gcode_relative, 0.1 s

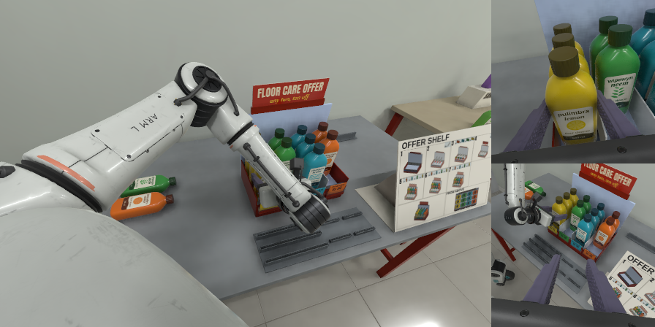R 573 -175 414, 7 74 -67, 99 -10 0, 44. L 529 253 151, 56 69 -46, 78 -63 0, 70. Base. Head 36 42. Camera 138 49 595, 60 44 -67, 59 -81 0

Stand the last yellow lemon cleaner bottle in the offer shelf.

T2 G91 G1 X0.0 Y0.0 Z0.0 A0.0 B0.0 C0.0 S60.0
